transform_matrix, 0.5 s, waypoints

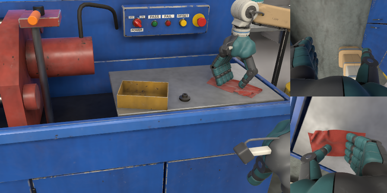R 419 -418 28, 0 1 -100, 59 -81 -1, 47, tips 0 -38 180, 43 34 183, 14 34 183, -14 34 183, -43 34 183. L 660 241 87, 0 0 -100, 0 -100 0, 156, tips 0 97 180, 43 -93 183, 14 -93 183, -14 -93 183, -43 -93 183. Camera 968 536 495, -18 -87 -46, -98 20 1
right matrix: 0.807 0.590 -0.001 0.419 0.590 -0.807 0.007 -0.418 0.003 -0.007 -1.000 0.028; gripper: 0.047; thumb: 0.000 -0.038 0.180; index: 0.043 0.034 0.183; middle: 0.014 0.034 0.183; ring: -0.014 0.034 0.183; little: -0.043 0.034 0.183
left matrix: 1.000 -0.001 -0.002 0.660 -0.001 -1.000 0.003 0.241 -0.002 -0.003 -1.000 0.087; gripper: 0.156; thumb: 0.000 0.097 0.180; index: 0.043 -0.093 0.183; middle: 0.014 -0.093 0.183; ring: -0.014 -0.093 0.183; little: -0.043 -0.093 0.183

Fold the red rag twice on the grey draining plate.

right matrix: 0.807 0.590 -0.001 0.419 0.590 -0.807 0.008 -0.418 0.004 -0.007 -1.000 0.025; gripper: 0.043; thumb: 0.000 -0.034 0.180; index: 0.043 0.030 0.183; middle: 0.014 0.031 0.183; ring: -0.014 0.031 0.183; little: -0.043 0.031 0.183
left matrix: 1.000 0.000 -0.002 0.659 0.000 -1.000 0.003 0.242 -0.002 -0.003 -1.000 0.087
